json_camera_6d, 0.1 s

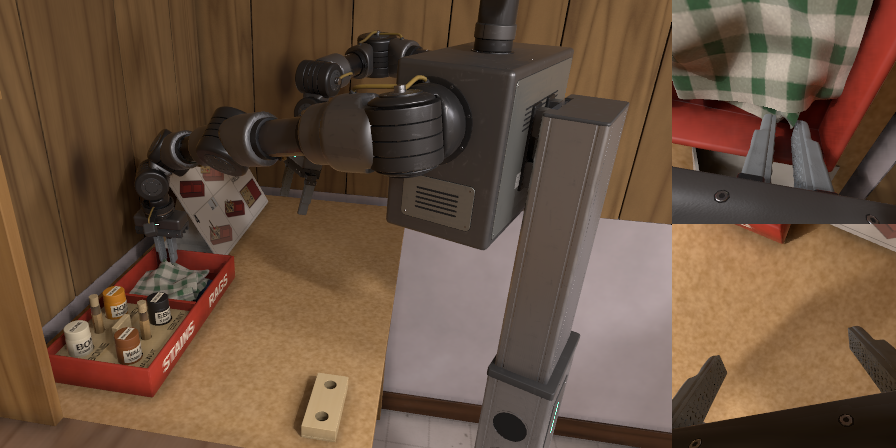R -101 -57 1285, -25 92 31, -42 -39 82, 110. L -401 77 1299, -1 84 55, -98 -10 14, 16. Base. Camera 683, 3 -91 -42
{"right": {"position": [-0.101, -0.057, 1.285], "rotation": [-0.872, -0.078, -0.483, -0.418, -0.394, 0.819], "gripper": 0.110}, "left": {"position": [-0.401, 0.077, 1.299], "rotation": [-0.174, 0.537, -0.826, -0.985, -0.100, 0.142], "gripper": 0.016}, "base": [0.000, 0.000, 0.000]}

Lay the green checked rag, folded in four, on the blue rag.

{"right": {"position": [-0.101, -0.057, 1.285], "rotation": [-0.872, -0.077, -0.482, -0.418, -0.394, 0.819], "gripper": 0.110}, "left": {"position": [-0.399, 0.060, 1.290], "rotation": [-0.173, 0.536, -0.826, -0.985, -0.098, 0.143], "gripper": 0.016}, "base": [0.000, 0.000, 0.000]}
